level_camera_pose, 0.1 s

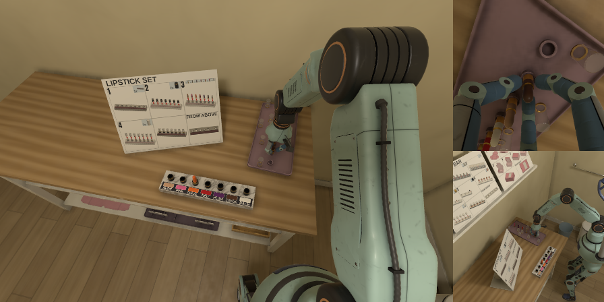R 192 701 486, 0 100 0, -97 0 25, 20, tips 0 -18 146, 15 9 147, -16 9 147. Base. Head -3 56. Camera 746, 0 83 56, 100 0 0
R548675372500600500403500525020t500500500i500500500m500500500 B500500500 E500500

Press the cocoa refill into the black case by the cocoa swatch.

R548676372500600500403500525020m499500500
